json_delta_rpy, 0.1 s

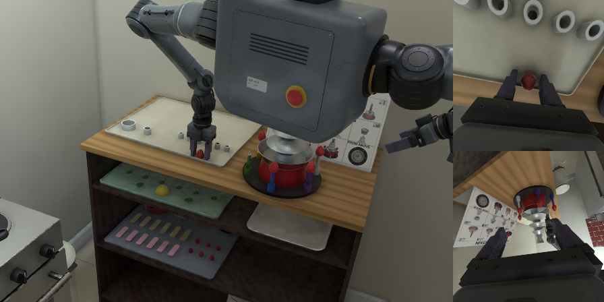R 376 -182 269, 7 76 -64, -100 9 0, 94. L 277 458 17, 0 0 -100, 23 -97 0, 46. Base. Camera -896 -429 861, 73 48 -49, 58 -81 7

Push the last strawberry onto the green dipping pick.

{"left": {"grip": 0.43}}
